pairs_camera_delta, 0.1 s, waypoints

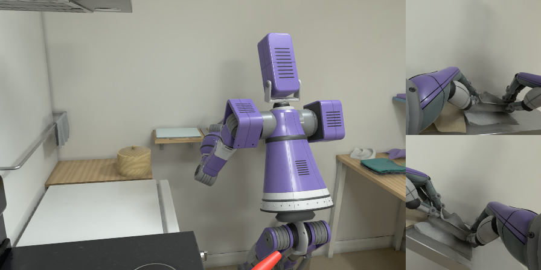R 286 -45 1954, -26 60 75, -14 -80 59, 0, tips 15 36 125, 20 49 125, 4 47 126, -12 47 122. L 188 -45 1936, 68 32 66, 28 71 -65, 0, tips 16 -43 123, 21 -54 127, 3 -50 124, -12 -46 120. Base. Camera 724, 2 -96 -29

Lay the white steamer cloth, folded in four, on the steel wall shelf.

R: position x=+1 y=+0 z=+1 rotation rx=+0.0 ry=+0.0 rz=-0.1 thumb thumb_x=+1 thumb_y=+8 thumb_z=-4 index index_x=+1 index_y=+4 index_z=+0 middle middle_x=+0 middle_y=+6 middle_z=-1 ring ring_x=+0 ring_y=+7 ring_z=+0 | L: position x=+0 y=+0 z=+1 thumb thumb_x=+0 thumb_y=-7 thumb_z=-4 index index_x=-1 index_y=+6 index_z=-4 middle middle_x=+1 middle_y=-4 middle_z=-1 ring ring_x=-1 ring_y=-9 ring_z=+1 | base forward=+0 left=+0 turn_left=+0.0
